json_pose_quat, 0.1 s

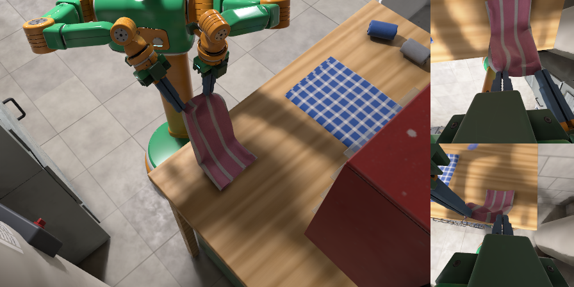R 358 123 1079, 36 51 -78, 75 -66 -9, 2. L 301 194 1079, -2 -11 -99, 70 -71 7, 3. Camera 919 276 1906, -48 -6 -87, -6 100 -3
{"right": {"position": [0.358, 0.123, 1.079], "rotation": [0.172, -0.866, -0.374, -0.283], "gripper": 0.002}, "left": {"position": [0.301, 0.194, 1.079], "rotation": [0.047, 0.924, 0.377, -0.028], "gripper": 0.003}}

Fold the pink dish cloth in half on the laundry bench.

{"right": {"position": [0.360, 0.122, 1.074], "rotation": [0.171, -0.868, -0.375, -0.279], "gripper": 0.003}, "left": {"position": [0.302, 0.193, 1.073], "rotation": [0.049, 0.924, 0.377, -0.033], "gripper": 0.000}}
